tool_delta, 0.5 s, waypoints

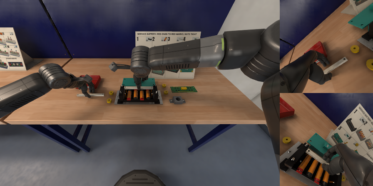R -6 341 389, 3 100 -2, -3 2 100, 7, tips 14 34 124, 24 56 125, 6 55 125, -10 43 56, -22 42 51. L -293 395 387, 0 100 0, 2 0 -100, 29, tips 15 -25 124, 24 -69 126, 6 -69 126, -10 -41 66, -22 -39 60. Base. Head 0 36. Camera 413, 0 71 70, 100 0 0

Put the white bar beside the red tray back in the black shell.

R500500506500500499493t501518494i499494498m499489494r500500500l501500500 L500500501500500500489t500494500i500508500m500508500r500500500l500500500 B500500500
